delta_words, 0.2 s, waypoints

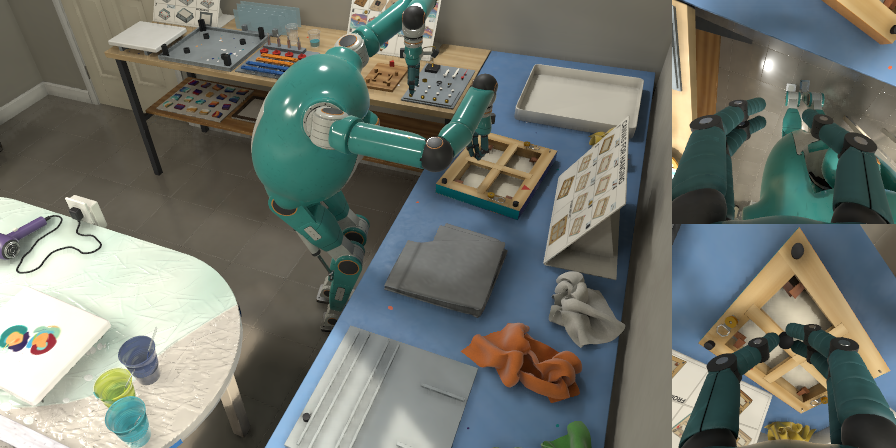R 373 1085 1505, 0 100 -1, -30 1 95, 9, tips 0 -14 145, 12 10 145, -12 15 147. L 194 976 1762, 0 100 0, -16 0 -99, 40, tips 0 29 146, 12 -28 147, -12 -28 147. Base. Camera 2027, -4 67 74, 100 7 0

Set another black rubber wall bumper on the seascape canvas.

R left 1 up 1 near 1 tipaway 0 close 9t500503499i500500500m500495498 L left 1 up 1 near 1 tipaway 0 open 1t500500500i500500500m500500500 B518522547
